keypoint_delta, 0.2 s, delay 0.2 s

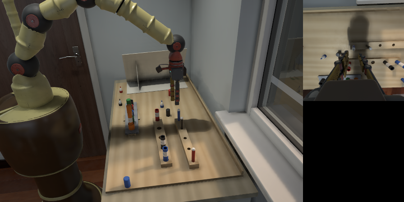R 84 566 999, -1 100 0, 11 0 -99, 34. Base. Camera 732, -3 49 87, 100 7 0

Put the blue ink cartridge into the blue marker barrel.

R511549499503500499504500499 B500500500
